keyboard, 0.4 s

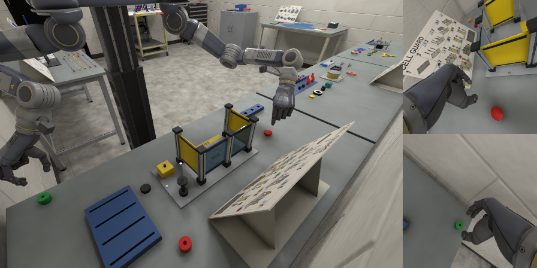R -490 435 352, 0 100 0, -68 0 -73, 43, tips 15 18 124, 24 76 125, 6 75 125, -10 40 66, -21 39 60. L 300 434 639, 0 100 0, 34 0 94, 17, tips 15 -25 124, 15 -69 125, 6 -44 74, -10 -40 66, -21 -39 60. Base. Camera 568, 0 63 78, 100 0 0

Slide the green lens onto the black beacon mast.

R> a28 f56 s1 e6 L> x1
